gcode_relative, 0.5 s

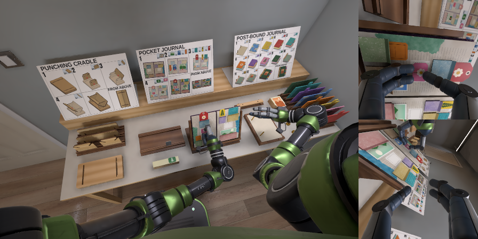R 471 -458 1048, 37 93 -7, -33 20 92, 37, tips 0 -23 149, 12 31 150, -12 30 149. L 470 -219 946, 90 6 -43, 43 2 90, 14, tips 0 16 128, 12 -15 130, -12 -15 130. Base. Camera 100 -16 1704, 52 -9 -85, -18 -98 0

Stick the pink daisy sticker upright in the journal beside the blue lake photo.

T1 G91 G1 X0.0 Y0.0 Z0.0 A0.0 B0.0 C0.0 S0.0
T1 M100 (thumb) 0.0 38.0 -13.5
T1 M100 (index) 0.0 -10.5 3.6
T1 M100 (middle) 0.0 -11.6 3.8
T2 G91 G1 X0.0 Y0.0 Z0.0 A0.0 B0.0 C0.0 S12.3
